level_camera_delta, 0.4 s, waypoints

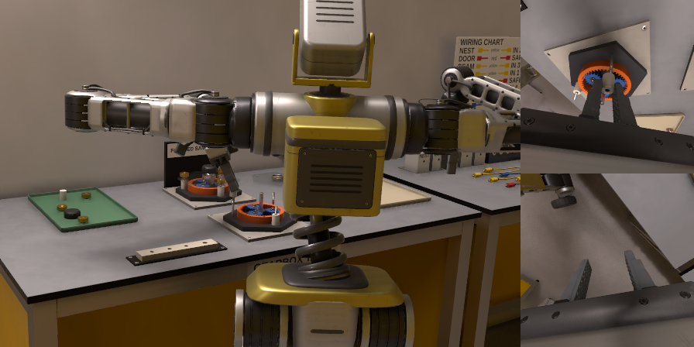R 467 388 1655, 0 100 0, -3 0 100, 50. L -47 459 1665, 40 91 2, -3 0 100, 17. Base. Camera 1409, 1 25 97, 100 -4 0

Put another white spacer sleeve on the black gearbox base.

R501500500500500500500 L500506502500499500483 B500500500
